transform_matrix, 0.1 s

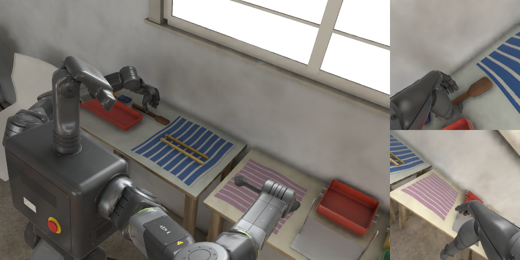R 340 -480 940, 0 0 -100, 100 0 0, 96, tips 15 -12 123, 21 106 124, 4 106 125, -13 107 122, -28 104 102. L 629 227 825, 0 0 -100, -100 1 0, 33, tips 15 -23 124, 21 -71 125, 4 -71 125, -12 -72 122, -28 -74 109. Base. Camera -319 -608 1757, 65 41 -64, 58 -81 7
right matrix: 0.000 1.000 -0.002 0.340 1.000 0.000 0.002 -0.480 0.002 -0.002 -1.000 0.940; gripper: 0.096; thumb: 0.015 -0.012 0.123; index: 0.021 0.106 0.124; middle: 0.004 0.106 0.125; ring: -0.013 0.107 0.122; little: -0.028 0.104 0.102
left matrix: -0.006 -1.000 -0.002 0.629 -1.000 0.006 -0.001 0.227 0.001 0.002 -1.000 0.825; gripper: 0.033; thumb: 0.015 -0.023 0.124; index: 0.021 -0.071 0.125; middle: 0.004 -0.071 0.125; ring: -0.012 -0.072 0.122; little: -0.028 -0.074 0.109
base: 0.000 0.000 0.000

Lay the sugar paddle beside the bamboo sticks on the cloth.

right matrix: 0.000 1.000 -0.001 0.340 1.000 0.000 0.002 -0.480 0.002 -0.001 -1.000 0.940
left matrix: -0.006 -1.000 -0.002 0.630 -1.000 0.006 -0.001 0.226 0.001 0.002 -1.000 0.819; thumb: 0.015 -0.022 0.124; index: 0.021 -0.070 0.125; little: -0.028 -0.073 0.109
